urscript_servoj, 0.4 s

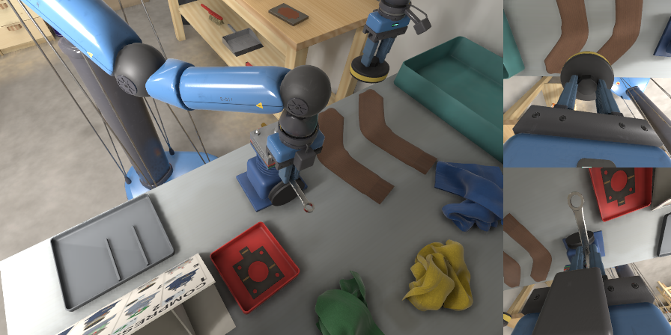R joints -7 41 66 0 -107 41, 654 -140 1076, 0 0 -100, -55 -83 0, 13. L joints 8 49 56 0 -105 135, 688 298 1107, 0 0 -100, -60 -80 0, 36. Torso joints 829. Base. Camera 761 -473 1589, -29 49 -82, 86 51 0
servoj([-0.1287, 0.7116, 1.1548, 0.0033, -1.8692, 0.7159]) # right
rq_move(219) # right
servoj([0.1362, 0.8536, 0.9855, 0.0032, -1.8386, 2.3572]) # left
rq_move(157) # left
set_torso([0.829])
set_base([0.000, 0.000, 0.0000])

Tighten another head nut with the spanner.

servoj([-0.1222, 0.7459, 1.0933, 0.0030, -1.8397, 0.7084]) # right
rq_move(255) # right
servoj([0.1369, 0.8523, 0.9891, 0.0037, -1.8408, 2.3567]) # left
rq_move(255) # left
set_base([0.000, 0.000, 0.0003])
